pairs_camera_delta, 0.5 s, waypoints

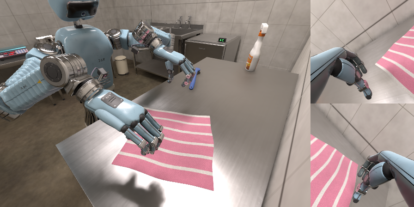R -40 95 384, 5 81 59, 92 20 -35, 49, tips 16 53 128, 25 118 127, 6 119 127, -11 120 122, -27 123 106. L 95 -95 611, 5 81 59, -89 -23 39, 49, tips 16 -53 128, 25 -118 127, 6 -119 127, -11 -120 122, -27 -123 106. Camera 411, -6 -81 -58

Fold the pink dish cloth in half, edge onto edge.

R: position x=+44 y=+54 z=-5 rotation rx=-0.9 ry=-6.6 rz=-5.3 grip=-6 thumb thumb_x=+0 thumb_y=+5 thumb_z=-1 index index_x=+0 index_y=+1 index_z=+0 middle middle_x=+0 middle_y=+1 middle_z=+0 ring ring_x=+0 ring_y=+0 ring_z=+0 little little_x=+0 little_y=+1 little_z=+0 | L: position x=-21 y=+92 z=-27 rotation rx=-0.4 ry=-5.3 rz=-4.3 grip=-7 thumb thumb_x=+0 thumb_y=-5 thumb_z=-1 index index_x=+0 index_y=-1 index_z=+0 middle middle_x=+0 middle_y=+0 middle_z=+0 ring ring_x=+0 ring_y=+0 ring_z=+0 little little_x=+0 little_y=-1 little_z=+0
